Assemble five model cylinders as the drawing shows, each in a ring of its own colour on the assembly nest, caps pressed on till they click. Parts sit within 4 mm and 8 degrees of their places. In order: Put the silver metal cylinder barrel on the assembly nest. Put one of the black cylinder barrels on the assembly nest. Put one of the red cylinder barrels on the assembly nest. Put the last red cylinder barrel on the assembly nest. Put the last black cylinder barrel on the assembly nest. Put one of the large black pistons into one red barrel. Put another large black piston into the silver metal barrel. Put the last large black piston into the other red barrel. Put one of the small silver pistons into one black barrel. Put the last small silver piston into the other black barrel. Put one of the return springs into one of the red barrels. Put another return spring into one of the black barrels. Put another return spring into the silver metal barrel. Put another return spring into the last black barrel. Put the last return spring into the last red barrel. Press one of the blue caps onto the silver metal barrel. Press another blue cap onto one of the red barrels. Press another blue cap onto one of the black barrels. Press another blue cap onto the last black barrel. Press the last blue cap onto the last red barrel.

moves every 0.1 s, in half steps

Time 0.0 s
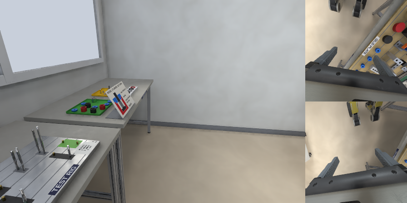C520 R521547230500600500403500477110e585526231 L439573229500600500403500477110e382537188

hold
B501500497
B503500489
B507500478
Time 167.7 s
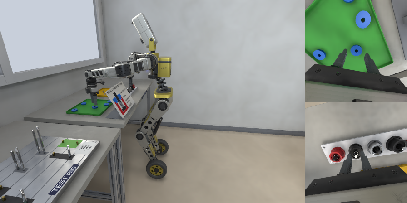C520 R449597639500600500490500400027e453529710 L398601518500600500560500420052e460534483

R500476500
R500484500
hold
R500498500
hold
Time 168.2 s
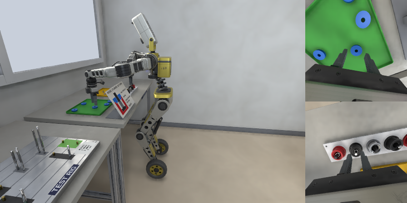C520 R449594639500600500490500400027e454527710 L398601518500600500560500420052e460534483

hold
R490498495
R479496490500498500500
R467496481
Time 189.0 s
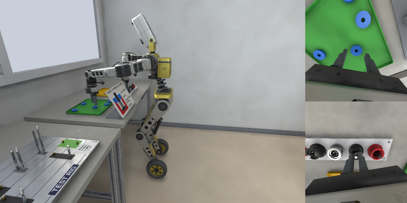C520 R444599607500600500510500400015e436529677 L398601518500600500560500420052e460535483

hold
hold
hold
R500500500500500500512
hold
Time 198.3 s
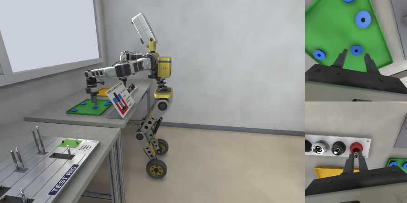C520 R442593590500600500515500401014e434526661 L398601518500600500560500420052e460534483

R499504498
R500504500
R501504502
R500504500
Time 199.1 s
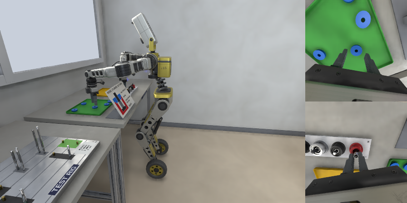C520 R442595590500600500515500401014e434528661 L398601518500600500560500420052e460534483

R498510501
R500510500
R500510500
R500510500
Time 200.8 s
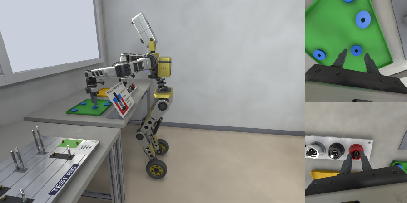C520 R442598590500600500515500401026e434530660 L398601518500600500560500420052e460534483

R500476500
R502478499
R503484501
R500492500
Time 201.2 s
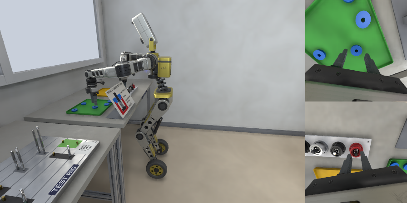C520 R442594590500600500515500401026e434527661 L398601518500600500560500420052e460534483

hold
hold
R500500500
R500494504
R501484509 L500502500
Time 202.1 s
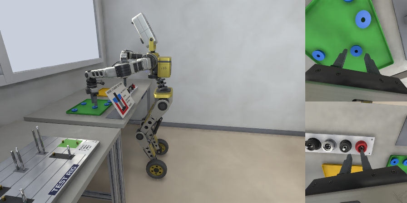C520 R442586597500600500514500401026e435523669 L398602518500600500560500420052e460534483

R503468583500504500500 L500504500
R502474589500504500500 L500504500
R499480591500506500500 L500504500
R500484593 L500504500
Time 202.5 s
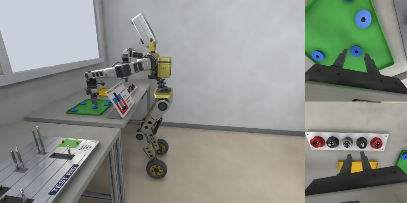C520 R442580616499600499511500401026e441519688 L398603518500600500560500420052e460535483

R501486594502504499500 L500506500
R498488594502506499500 L500506500
R498490594502506499500e564498585 L500506500
R501492594502504499500 L502506499
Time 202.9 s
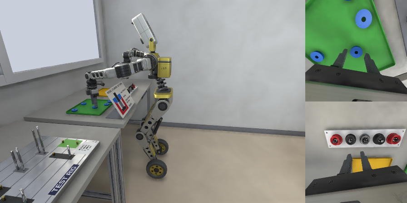C520 R442577637500600500507500400026e453519708 L398604518500600500560500420052e460535484

R501490594500504500500 L502506499
R500488597500506500500 L499506498
R500488597502506499540 L498506501
R501490594502506499540 L500506500
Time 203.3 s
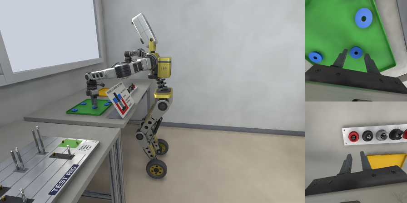C520 R442575657500600499503499400035e471522724 L398605517500600500561500420052e460536484

R500490593500504500540 L500504500
R499490595501504502540 L500504500
R500490593503506501535
R501490590502506499500 L500504500
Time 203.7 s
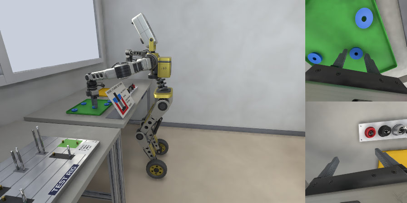C520 R442573678500600500499500400110e490525732 L398606518500600500560500420052e460536484

R501490583
R500492574500504500500 L500504500
R499494562 L500504500
R499496550502504499500 L500504500
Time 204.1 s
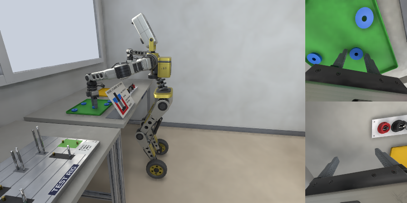C520 R442571694500600499497499400110e501528734 L398607518500600500560500420052e459536484

R499496539 L500504500
R499498529 L500504500
R501498516
hold
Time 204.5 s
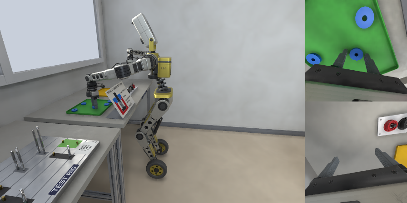C520 R442570700500600500496500400110e504528734 L398608518500600500560500420052e459536484

R498500501
L500500500500500500460
R500500500 L500500500500500500460
L500500500500500500460
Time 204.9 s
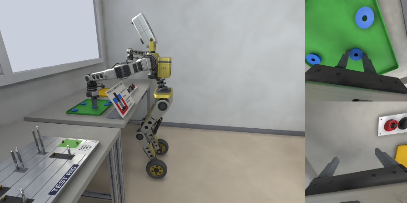C520 R442570700500600500496500400110e504528734 L398608518500600500560500420039e459536484

hold
hold
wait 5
L500488500
L500476500
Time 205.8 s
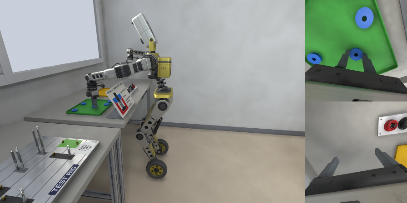C520 R442570700500600500496500400110e504528734 L398606518500600500560500420039e459536484

L499460498
L500450500
L502448506
L504452514500502500500
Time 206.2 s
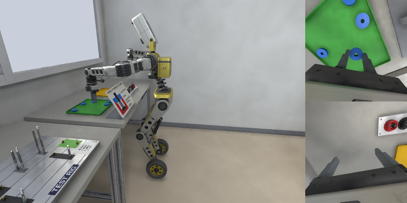C520 R442570700500600500496500400110e504528734 L398596518500600500560500420039e461534483

L510460527500504500500
L514468541500504500500
L521478558500506500500
L527486573500510500500
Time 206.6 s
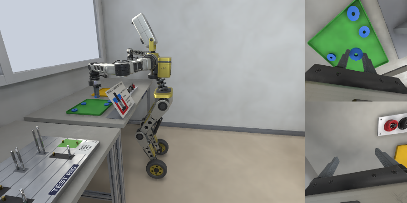C520 R442570700500600500496500400110e504528734 L402590528499600500557500418039e459533484

L531492582499510498500
L532496587502510499500
L533500588502510499500e461498525
L533500586502510499500
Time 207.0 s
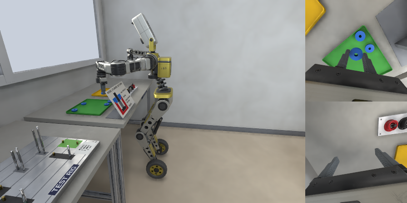C520 R442570700500600500496500400110e504528734 L408589547500600500550500414039e452533488

L533500586500512500500
L536500586500512500500
L539500584500514500500
L540500581502514499500e454498546
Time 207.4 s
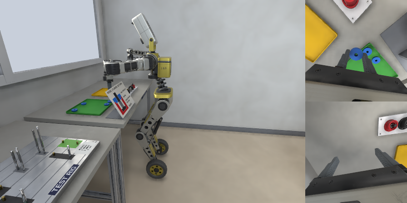C520 R442570700500600500496500400110e504528734 L416589566500600500542500409039e442534496

Re503496501 L540500581502514499500
L543498582500516500500
L545500581500516500500
L545502581502516499500
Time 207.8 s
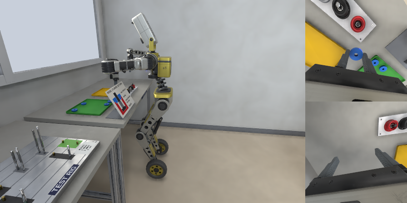C520 R442570700500600500496500400110e504528734 L425589583500600500531500405039e431533509

L543500582502516499500
R500500500 L543500582500516500500
L543500579500516500500
L543500579502516499500
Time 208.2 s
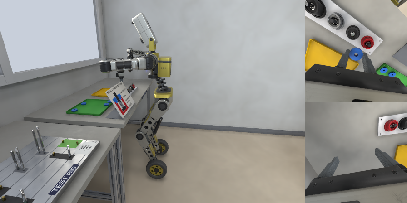C520 R442570700500600500496500400110e504528734 L435589601500600499519499402039e423534527

L541500576502516499500
L538500571501516502500
L533502562501512502500
L530502554502510499500
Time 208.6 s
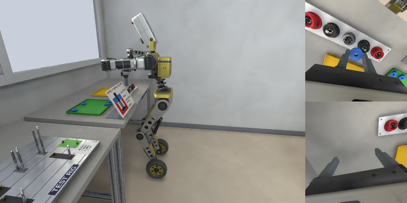C520 R442570700500600500496500400110e504528734 L442589615500600500509500400039e420534545

L526506545502510499500
L520508535500508500500
L513510525500504500500
L507512515500502500500
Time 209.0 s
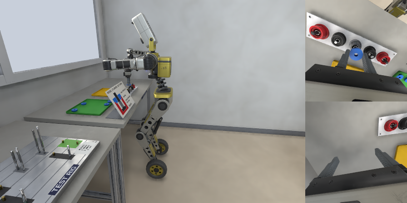C520 R442570700500600500496500400110e504528734 L446591622500600500505500400039e420536555

L504508507
hold
hold
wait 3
L497504499
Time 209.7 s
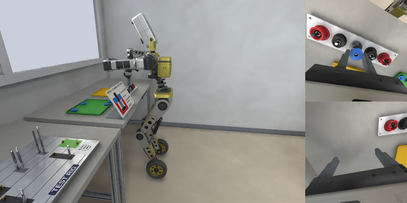C520 R442570700500600500496500400110e504528734 L447592623500600500504500400039e420536556

L498506501
L498506501
L500506500
L500506500
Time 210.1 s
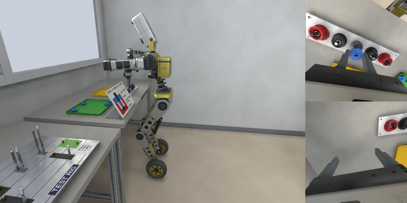C520 R442570700500600500496500400110e504528734 L446593623500600500504500400039e420537556

L500506500
L500506500
L500506500
L500506500
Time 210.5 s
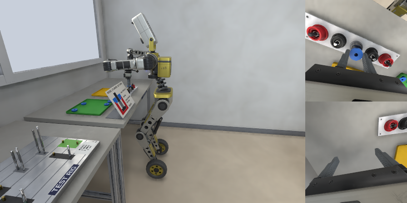C520 R442570700500600500496500400110e504528734 L446594623500600500504500400039e420537556

L500506500
L500508500
L500500500
hold
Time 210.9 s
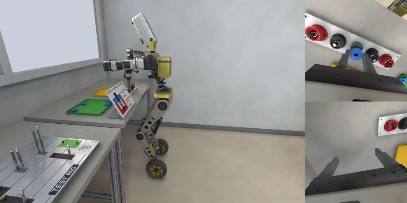C520 R442570700500600500496500400110e504528734 L446595623500600500504500400039e420538556

hold
hold
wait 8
L500502500
L500504500
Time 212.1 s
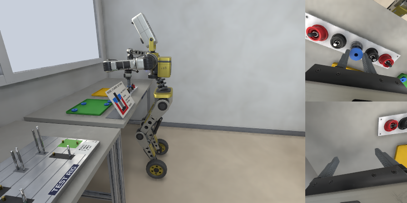C520 R442570700500600500496500400110e504528734 L446595623500600500504500400039e420538556

L500504500
L500504500
L500504500
L500504500
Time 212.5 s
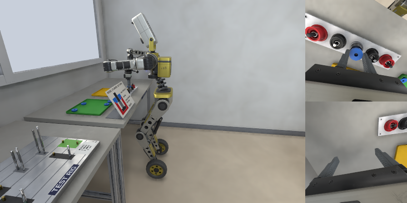C520 R442570700500600500496500400110e504528734 L446596623500600500504500400039e420538556

L500504500
L500506500
L500506500
L500506500
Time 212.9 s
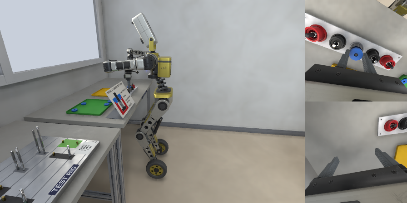C520 R442570700500600500496500400110e504528734 L446597623500600500504500400039e420539556

L500504500
L500504500
L500504500
L500504500
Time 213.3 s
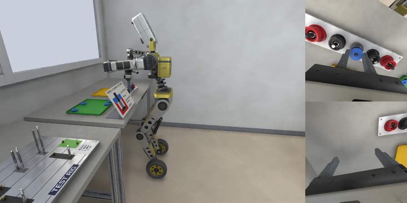C520 R442570700500600500496500400110e504528734 L446598623500600500504500400039e420539556

hold
L500502500
L500504500
hold
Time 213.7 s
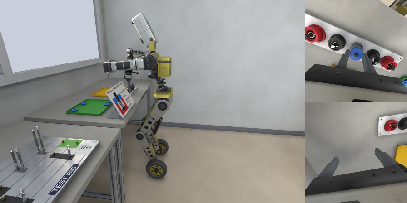C520 R442570700500600500496500400110e504528734 L446598623500600500504500400039e420540556

L500504500
hold
L500506500
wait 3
L500508500
hold
hold
L499506498
L499502498
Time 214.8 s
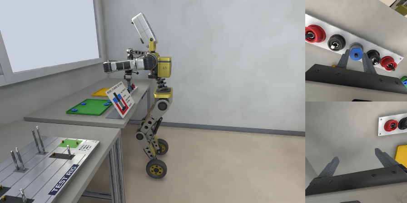C520 R442570700500600500496500400110e504528734 L447599623500600500504500400039e420540556

L500500500
L500496500
hold
L500494500
hold
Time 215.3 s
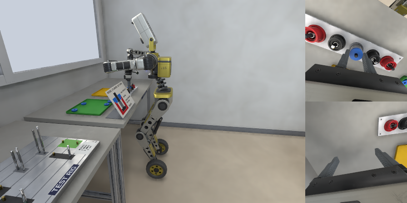C520 R442570700500600500496500400110e504528734 L447598623500600500504500400039e420539556

hold
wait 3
L498502501
hold
L500502500
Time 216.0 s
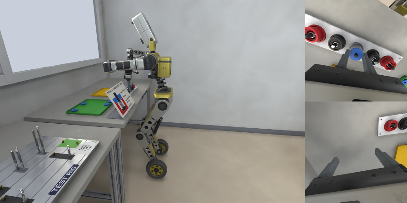C520 R442570700500600500496500400110e504528734 L447598623500600500504500400039e420539556

L500504500
hold
L500504500
hold
hold
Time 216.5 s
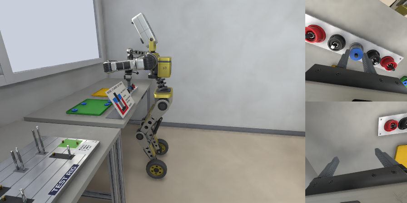C520 R442570700500600500496500400110e504528734 L447599623500600500504500400039e420540556

L500502500500500500515
hold
hold
hold
L500494500
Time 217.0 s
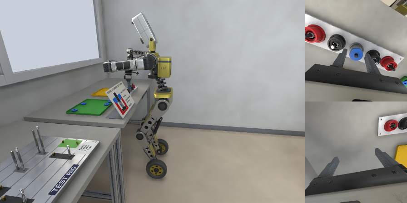C520 R442570700500600500496500400110e504528734 L446599623500600500504500400054e420540556

L500482500
L500476500
L500476500
L500484500
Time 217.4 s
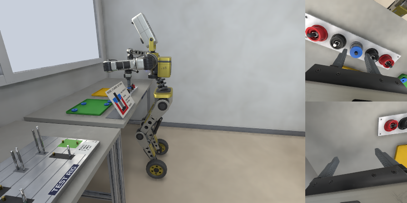C520 R442570700500600500496500400110e504528734 L447595623500600500504500400054e420538556

L500492500
hold
hold
hold
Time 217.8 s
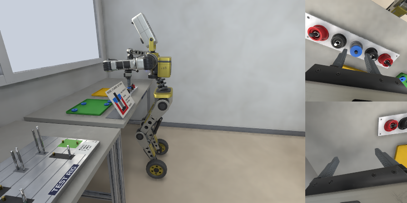C520 R442570700500600500496500400110e504528734 L447593623500600500504500400054e420537556

L492498491
L481494481
L471490469
L464490459
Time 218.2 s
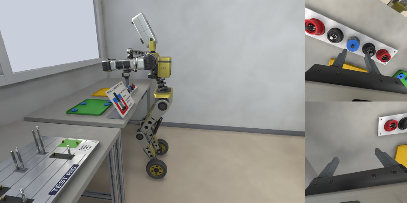C520 R442570700500600500496500400110e504528734 L442592618500600500504500400054e420536551

L454492446
L443494437
L439496430
L439498430
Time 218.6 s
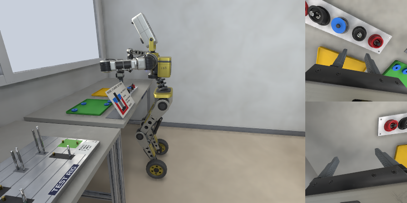C520 R442570700500600500496500400110e504528734 L430591604500600500504500400054e421535534

L439500430500498500500
L438500428
L436500427
L435500428
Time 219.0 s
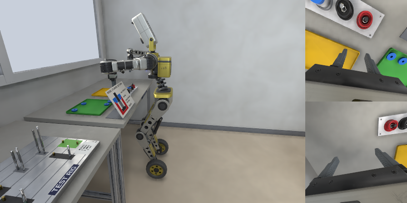C520 R442570700500600500496500400110e504528734 L416591588500600501505501400054e427534518

L436502429
L436502429
L438500428500498500500
L436500427
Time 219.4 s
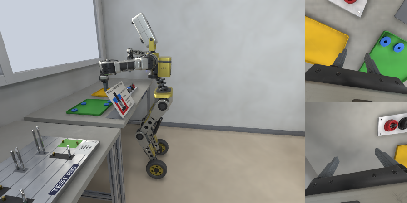C520 R442570700500600500496500400110e504528734 L403591573501600501506501400054e432534508

L438500428
L436500429
L434500431498498501500
L436500429
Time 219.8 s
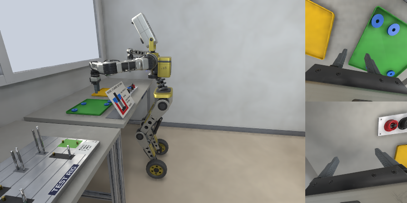C520 R442570700500600500496500400110e504528734 L389591557501600500507500400054e436534503

L436500429
L439502430
L442506435e498494501
Re500500500 L449512442
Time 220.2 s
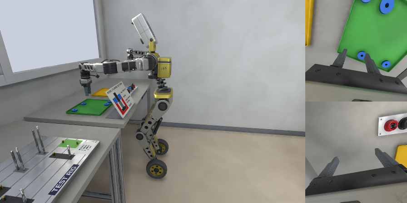C520 R442570700500600500496500400110e504528734 L376592542501600500507500400054e436533503

L458520453
L467532464498498501500
L479542475
L487544487
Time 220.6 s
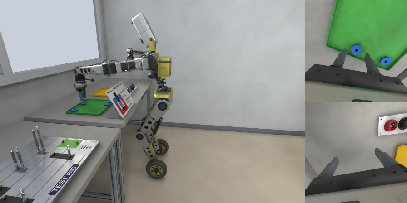C520 R442570700500600500496500400110e504528734 L370599535501600500507500400054e435535505

L495544496
L499542498
L500532500
L500522500
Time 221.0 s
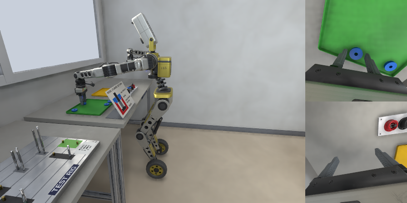C520 R442570700500600500496500400110e504528734 L370607535500600500508500400054e434538506

L501510502
L501504502
hold
L500500500500500500460
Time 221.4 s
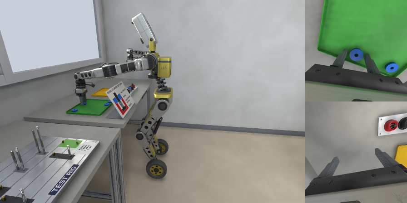C520 R442570700500600500496500400110e504528734 L370608535500600500508500400048e434539506

L500500500500500500460
L500500500500500500461
hold
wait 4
L500488500
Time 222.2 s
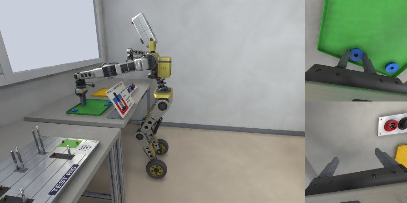C520 R442570700500600500496500400110e504528734 L370608535500600500508500400038e434539506

L500474500
L500456500
L500446500
L506446506
